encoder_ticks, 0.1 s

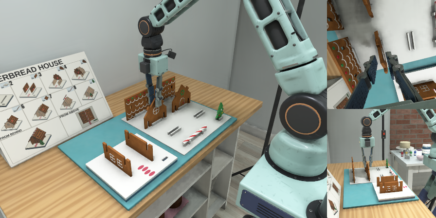R joints 6 32 6 94 -4 54 92, 550 -19 120, 0 -1 -100, -100 1 0, 25. Torso joints 374. Base. Camera -48 572 579, 59 -63 -51, -74 -68 -2
2118,2407,2114,3122,2000,2667,3094,25,374,0,0,2048

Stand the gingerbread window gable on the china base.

2118,2406,2115,3124,1999,2666,3090,17,374,0,0,2048
